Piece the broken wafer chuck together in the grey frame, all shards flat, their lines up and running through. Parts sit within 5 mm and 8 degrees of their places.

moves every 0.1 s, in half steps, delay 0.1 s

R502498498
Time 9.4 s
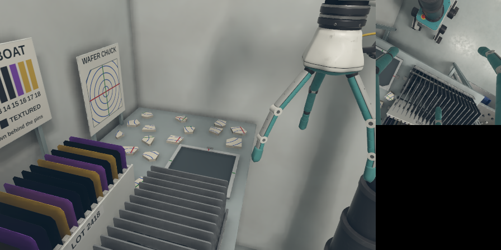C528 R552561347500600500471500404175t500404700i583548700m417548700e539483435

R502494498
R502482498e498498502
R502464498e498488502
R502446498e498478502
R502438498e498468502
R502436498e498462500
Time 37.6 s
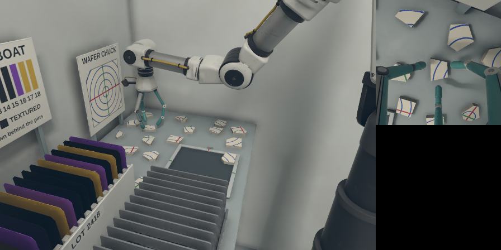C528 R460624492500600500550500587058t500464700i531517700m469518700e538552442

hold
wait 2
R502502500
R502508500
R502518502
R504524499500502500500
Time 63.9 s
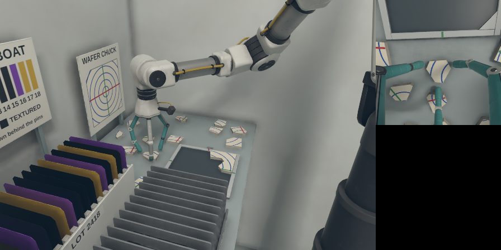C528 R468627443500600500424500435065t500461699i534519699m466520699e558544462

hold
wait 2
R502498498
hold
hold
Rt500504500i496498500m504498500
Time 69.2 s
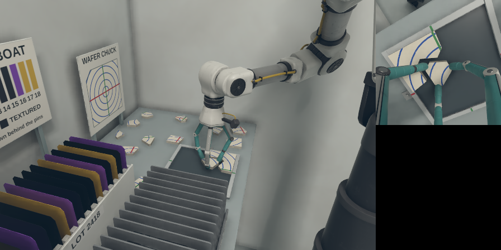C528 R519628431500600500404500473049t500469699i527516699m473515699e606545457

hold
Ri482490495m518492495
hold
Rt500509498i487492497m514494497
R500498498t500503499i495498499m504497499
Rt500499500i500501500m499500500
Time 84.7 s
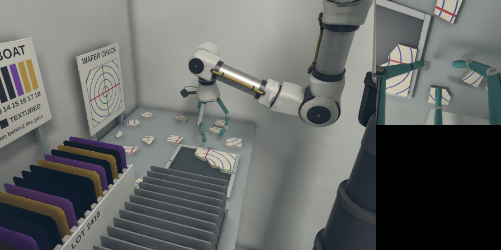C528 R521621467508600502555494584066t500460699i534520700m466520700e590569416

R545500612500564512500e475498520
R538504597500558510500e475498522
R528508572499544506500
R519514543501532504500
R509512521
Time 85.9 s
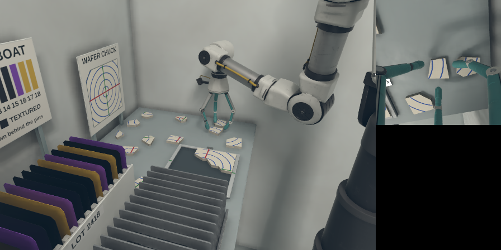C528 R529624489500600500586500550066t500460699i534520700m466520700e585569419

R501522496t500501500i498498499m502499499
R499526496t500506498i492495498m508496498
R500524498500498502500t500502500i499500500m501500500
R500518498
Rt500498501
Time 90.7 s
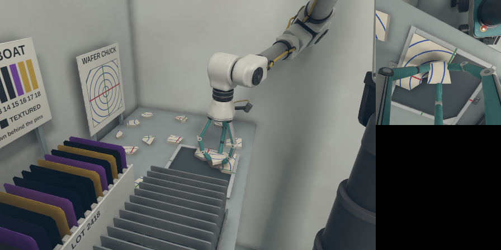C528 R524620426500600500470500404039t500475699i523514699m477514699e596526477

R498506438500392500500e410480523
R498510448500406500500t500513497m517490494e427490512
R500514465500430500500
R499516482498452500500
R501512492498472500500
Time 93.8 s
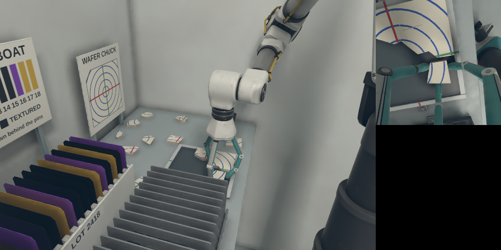C528 R523628413500600500551500414045t500471699i526515700m475515699e578526479

hold
hold
R500498498500500498500
R500496498500494488500
R498494498502490475500
R496492499503484467500m499500500
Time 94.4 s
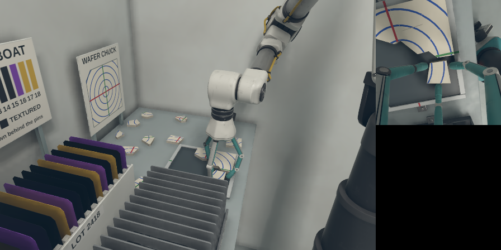C528 R523628413502600500551499414050t500469700i528516700m473516699e577526479

R496490499502484465500t500499500
R502490500502486473500
R508492499
R516496499
R524498500m500501500
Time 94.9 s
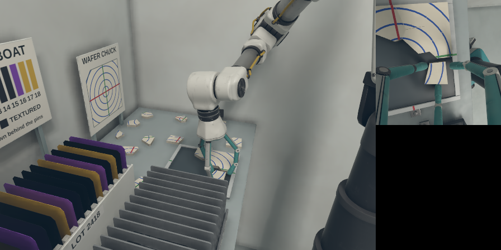C528 R524627413520598502558490419051t500468700i528516700m472516699e567529477

R527498502500500498500
R527498502
R520498501
R514498500
hold
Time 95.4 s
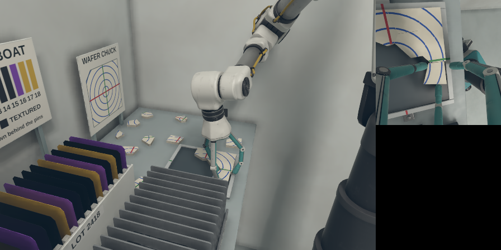C528 R529627414522598502558489419052t500468700i528516700m472516699e569527478

hold
hold
R498484498t500499500m499500500
R488470504500502502500e496482511
R461462523501508506500
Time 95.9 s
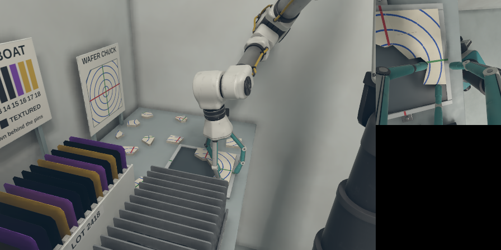C528 R529626414522598502558489419053t500467700i528516700m471517699e569526479

R433464547503512508500
R412474569504516510500
R400484581504518510500
R396492586502520510500e480462515
R393496590502520510500
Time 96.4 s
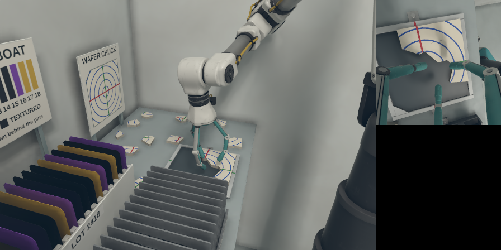C528 R515621425517599502551493414053t500467700i528516700m471517699e565519482

R393496590502520512500
R393496592502520512500
R395496590502520512500
R393496592502520512500
R395496592502520512500
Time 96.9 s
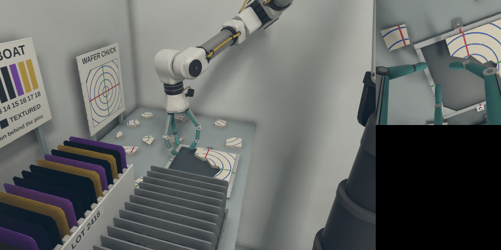C528 R495621441511599501540496408053t500467700i528516700m471517699e561515484

R395496590502520512500
R395496590502520512500e468528479
R399498587500520510500
R409500578500518510500
R424504567501514508500
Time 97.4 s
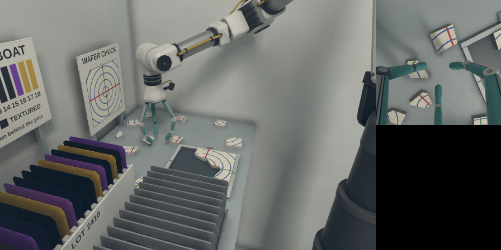C528 R471621462504600500526499403053t500467700i528516700m471517699e555518481

R449510545501510508500
R470514525501508506500
R489514510
hold
hold
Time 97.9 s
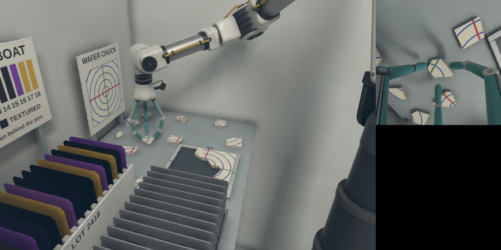C528 R462623469500600500519499402053t500467700i528516700m471517699e550523477

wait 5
R504494497
hold
hold
hold
R502502500
R502510502
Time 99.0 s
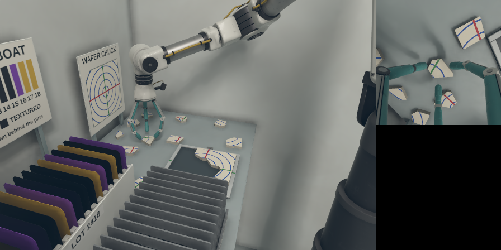C528 R462624469500600500519500402053t500467700i528516700m471517699e550523477

R502520502
R502524502
R504524499
R504518499
hold
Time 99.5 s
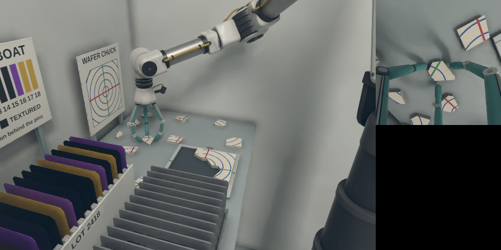C528 R462628470500600500519500402053t500467700i528516700m471517699e550525475

hold
hold
hold
Rt500503500i497498500m502499500
Rt500505500i495497500m504498500
Rt500505500
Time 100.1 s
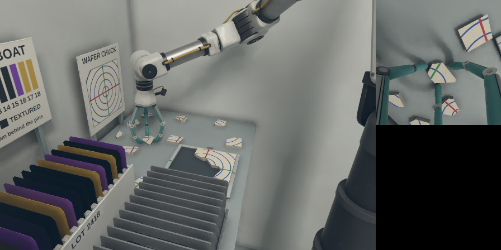C528 R462629470500600500519500402050t500469700i527515700m472516699e550526475

Rt500505500i495497500m504498500
Rt500505500i495497500m504498500
Rt500505500i495497500m504498500
Rt500503499i496498498m503498499
Rt500508497i489494496m510494497
Rt500513496i483490494m517490495
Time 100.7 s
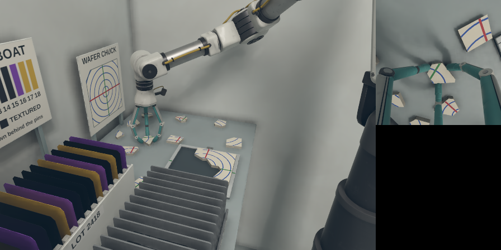C528 R462629470500600500519500402040t500474700i522513700m476514700e550526475

Rt500514496i482489494m518490494
R502494498
R502482498t500508498i488492496m512493496
R507466495
R526452475500508500500m512493497
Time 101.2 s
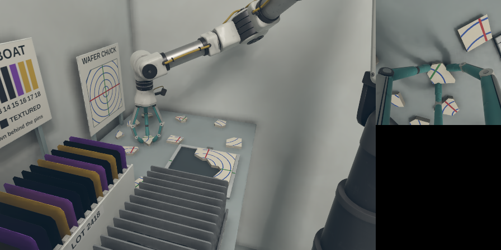C528 R462629470500600500519500402038t500475699i521512699m477514699e550526475

R553446453500514500500t500510498i486492496m514492496
R575458427500520500500t500512497i484491495m516491495
R591474414500524498500t500513496i482490494m517490494e557480525
R600488405500526498500t500511497i485491495m515492495e559494517
R604494402500526498500t500509498i487492496m513493496e560502510
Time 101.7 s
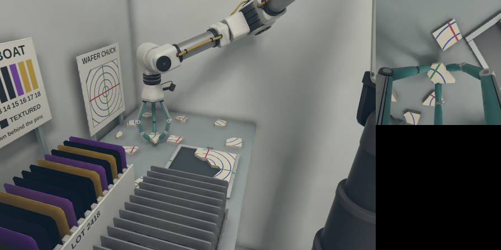C528 R471621461500600500510500401038t500475699i521512699m477513699e557519481

R605496400500526500500t500510498i485491495m515492496e562508506
R603496400500526500500t500512497i483490494m517491495e561514500
R604496402500526500500m517490495e560522494
R604496402498526498500
R604498402498526498500
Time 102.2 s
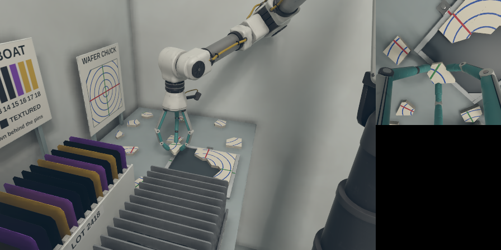C528 R491621442500600501492501400038t500475699i521512699m477514699e569521482

R600498405498526498500
R589502415500524500500
R573506427500520500500
R553514449500514500500
R529518469500510500500
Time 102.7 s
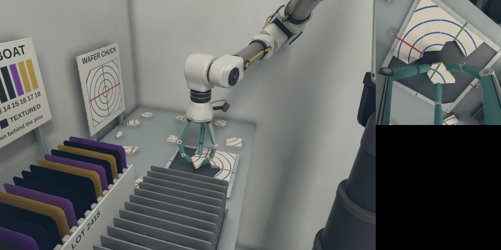C528 R510621424500600500475500403038t500475699i521512699m477513699e580528478

R514516486
hold
hold
hold
hold
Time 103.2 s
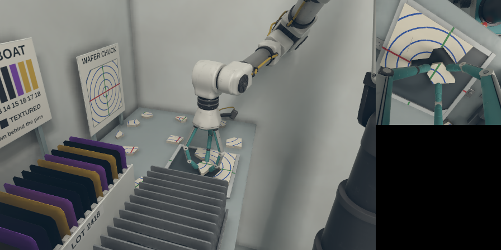C528 R514624420500600500471500404038t500475699i521512699m477513699e583531476

hold
hold
R500498498
R500500498m518491495
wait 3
R500502498
R500508500
R500514500500498500500
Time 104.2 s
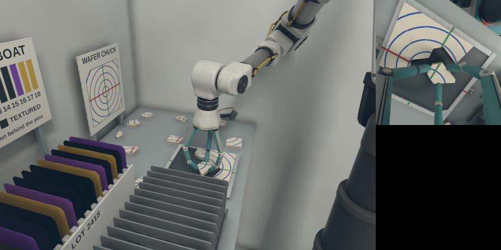C528 R513624420500600500471500404038t500475699i521512699m477514699e583531475

R500518500
R500518498
R502514498
hold
hold
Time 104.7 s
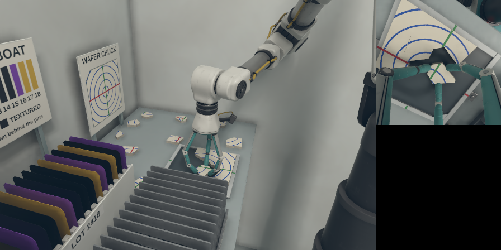C528 R513628420500600500472500404038t500475699i521512699m477514699e583533474

hold
hold
Rt500506499i491495498m509495498
Rt500500499i500500501m500500501
Rt500499500i501500500m499500500
Rt500499500i501501500m499501500
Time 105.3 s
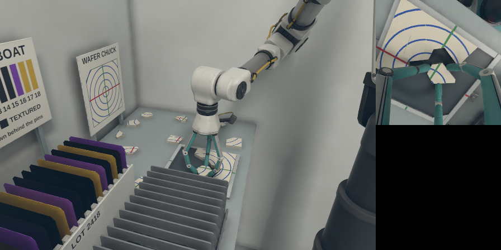C528 R513628420500600500472500404040t500474699i522513700m476514700e583533474

Rt500498500i501501499m499501499
Rt500498500i502501500m498501500
Rt500497500i503501500m497502500
Rt500497500i504502500m498501500
hold
Rt500498501
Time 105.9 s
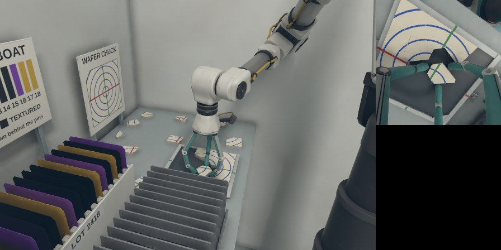C528 R513628421500600500472500404049t500470699i527515699m473516699e583533474

R499496496501500494500
R497492494503500483500
R495488495508500472500e443522483
R493486493509500466500
R495486493507500470500
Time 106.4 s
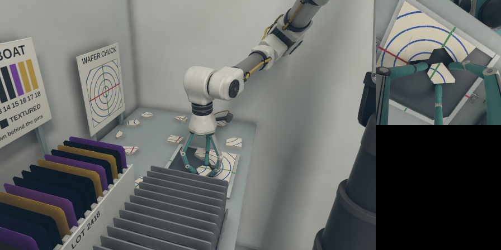C528 R513627420509600502472505404051t500468700i527516699m473516699e579534473

R501490496505500479500
R512494498
R522496500
R529496501
R531498503
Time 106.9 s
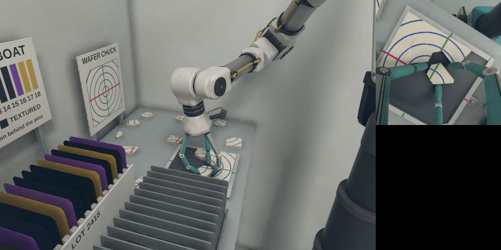C528 R516626420521598505473510404051t500468700i527516699m472516699e572537471

R531498503
R529498501
R524498500
R518498501
R512498500
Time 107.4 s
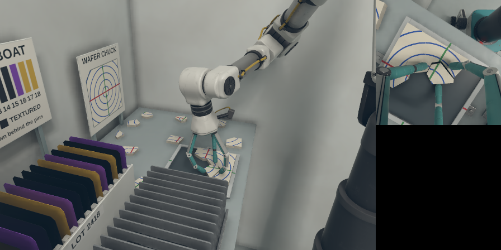C528 R521626421521598505473510404051t500468700i527516699m472516699e575535473

hold
hold
hold
R500490498
R498480498
R495466497
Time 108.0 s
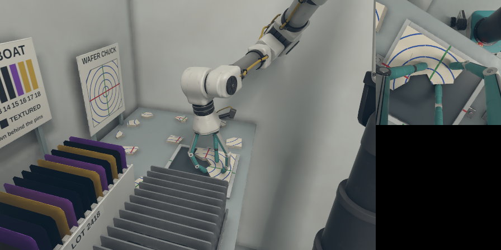C528 R522625421521598505473511404051t500468700i527516699m472516699e576534473

R493460497
R493462497
R493470497
R498482498
hold
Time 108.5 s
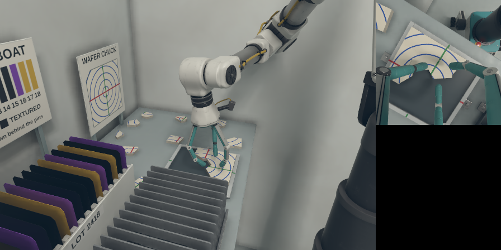C528 R520619421521598505473510404051t500468700i527516699m472516699e574532475

hold
hold
Rt500493500i507504501m492504501
Ri507504500m491505501
Rt500493500i506504500m491505501
Rt500495500i504502500m491505501
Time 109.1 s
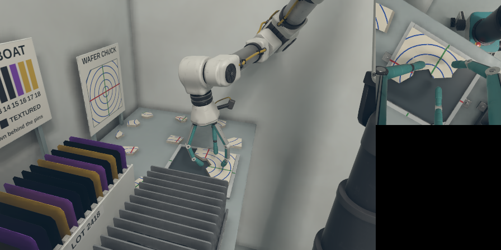C528 R520618421521598505473511404066t500462700i533519700m465520700e574532475

Rm491505501
Rm491505500
Rm491505500
Rm491505500
Rm491505500
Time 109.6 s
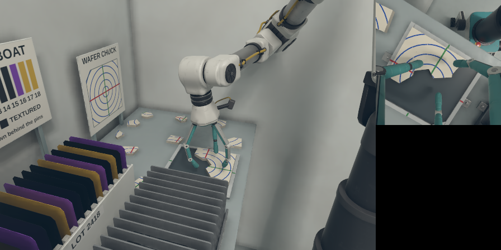C528 R520619421521598505473511404081t500458700i536521700m451528701e574532475

Rm491505499
Rm491505499
Rm491505499
Rm491505499
Rm491505498
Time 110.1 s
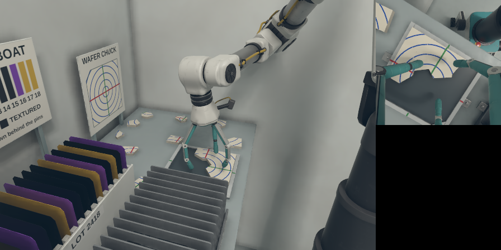C528 R520619421521598505473511404092t500458700i536521700m436537700e574532475

R498498498m478513494
R484496501m479513493
R464496504502500498500m479512492
R428494508501500496500m484509493
R397494513503500493500m487507495e422530470
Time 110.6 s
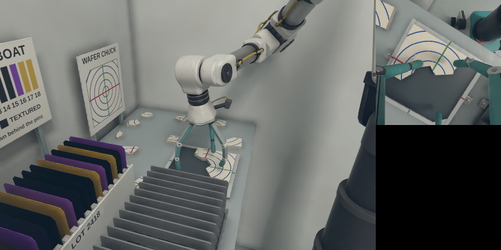C528 R518618421521598505473511404112t500458700i536521700m411552693e572532475

R371492515503500491500m490506496e401530461
R359490517503500491500m491505496e381512465
R355488517503500491500m491505495e372498462
R353488518503500491500m492505495e368484463
R353488520503502491500m492505495e372488450
